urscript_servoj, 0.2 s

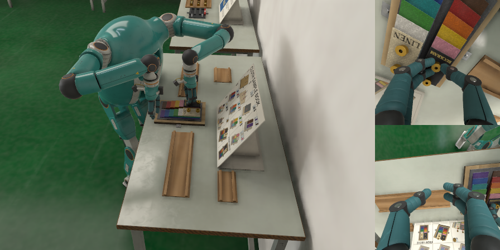R joints 93 79 -52 116 102 -99 -64, 434 -246 998, 0 1 -100, -57 82 0, 23, tips 0 -21 145, 12 19 146, -12 20 147. L joints 105 43 -74 112 -88 88 -116, 403 23 910, 0 0 -100, -89 46 0, 9, tips 0 13 144, 12 -13 146, -12 -13 146. Torso joints 431. Base. Camera 1231 -956 1813, -50 58 -64, 75 66 1
servoj([1.6150, 1.3754, -0.9159, 2.0304, 1.7736, -1.7349, -1.1134]) # right
rq_move(208) # right
set_thumb([0.000, -0.021, 0.145]) # right
set_index([0.012, 0.019, 0.146]) # right
set_middle([-0.012, 0.020, 0.147]) # right
servoj([1.8365, 0.7578, -1.2913, 1.9580, -1.5412, 1.5403, -2.0244]) # left
rq_move(237) # left
set_thumb([0.000, 0.013, 0.144]) # left
set_index([0.012, -0.013, 0.146]) # left
set_middle([-0.012, -0.013, 0.146]) # left
set_torso([0.431])
set_base([0.000, 0.000, 0.0000])

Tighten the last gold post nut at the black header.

servoj([1.6168, 1.3768, -0.9143, 2.0314, 1.7753, -1.7362, -1.1127]) # right
rq_move(207) # right
set_index([0.012, 0.020, 0.146]) # right
servoj([1.8356, 0.7545, -1.2822, 1.9510, -1.5362, 1.5558, -2.4732]) # left
rq_move(255) # left
set_thumb([0.000, 0.006, 0.141]) # left
set_index([0.012, -0.007, 0.144]) # left
set_middle([-0.012, -0.006, 0.144]) # left
set_base([0.000, 0.000, 0.0001])
